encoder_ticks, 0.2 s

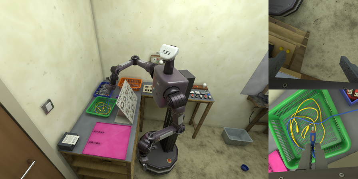R joints 88 66 -92 106 -69 -15 -5, 538 -309 990, 37 1 -93, -69 -67 -28, 7. L joints -17 0 20 119 25 -105 -43, 323 369 841, 0 0 -100, 0 100 0, 110. Torso joints 777. Base. Camera 469 775 1818, -16 -79 -59, -98 19 0
3051,2802,1005,3249,1259,1881,1986,7,1853,2051,2273,3407,2331,858,1559,110,777,0,0,2048

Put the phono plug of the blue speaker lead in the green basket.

3046,2847,987,3211,1261,1893,1762,0,1853,2052,2272,3406,2331,858,1559,110,777,0,0,2048
